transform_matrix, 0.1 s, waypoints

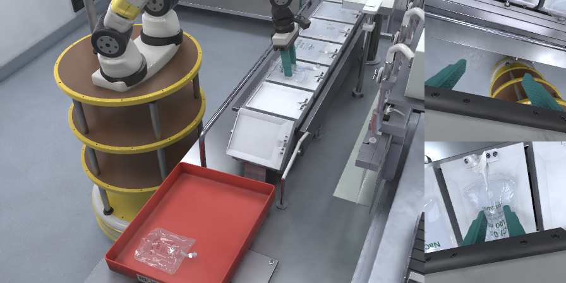R 660 20 190, 18 0 -98, 1 -100 0, 33. L 448 343 308, 0 0 -100, 0 -100 0, 110. Camera 1103 -1305 1071, -38 66 -65, 89 46 -6
right matrix: 0.983 0.007 0.182 0.660 0.006 -1.000 0.001 0.020 0.182 0.000 -0.983 0.190; gripper: 0.033
left matrix: 1.000 -0.001 -0.002 0.448 -0.001 -1.000 -0.001 0.343 -0.002 0.001 -1.000 0.308; gripper: 0.110

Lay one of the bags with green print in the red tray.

right matrix: 0.984 -0.001 0.179 0.660 -0.001 -1.000 -0.003 0.019 0.179 0.003 -0.984 0.184; gripper: 0.020
left matrix: 1.000 0.000 -0.001 0.448 0.000 -1.000 0.000 0.343 -0.001 0.000 -1.000 0.308
